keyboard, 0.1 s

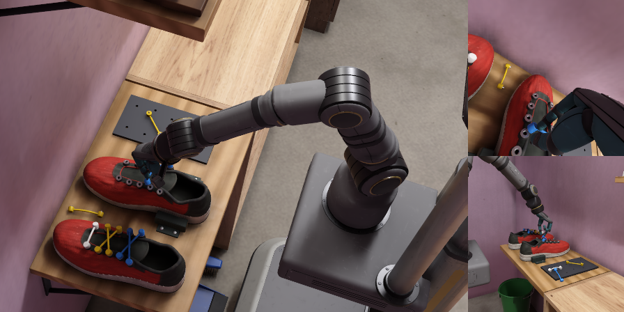R -22 1403 843, 14 98 -10, -77 17 62, 2, tips 13 28 105, 13 48 106, 6 37 60. Base. Camera 1515, 9 84 54, 99 -11 0

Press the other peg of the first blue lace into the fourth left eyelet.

> d3 r3 e3 z7
